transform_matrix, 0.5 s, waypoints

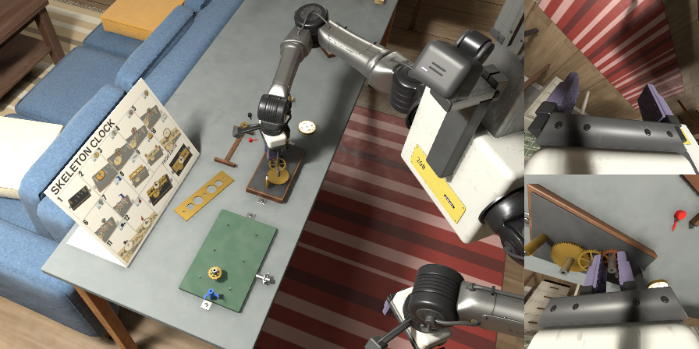R 377 -352 864, 0 0 -100, -5 -100 0, 21. L 377 311 1085, 0 0 -100, 0 -100 0, 94. Base. Camera 731 486 1946, -22 -56 -80, -93 36 0
right matrix: 0.999 -0.053 0.003 0.377 -0.053 -0.999 0.001 -0.352 0.003 -0.001 -1.000 0.864; gripper: 0.021
left matrix: 1.000 0.000 0.000 0.377 0.000 -1.000 0.000 0.311 0.000 0.000 -1.000 1.085; gripper: 0.094
base: 0.000 0.000 0.000

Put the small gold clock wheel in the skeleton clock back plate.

right matrix: 0.999 -0.053 0.005 0.382 -0.053 -0.999 0.002 -0.348 0.005 -0.002 -1.000 0.901; gripper: 0.019
left matrix: 1.000 0.000 0.000 0.377 0.000 -1.000 0.000 0.311 0.000 0.000 -1.000 1.086
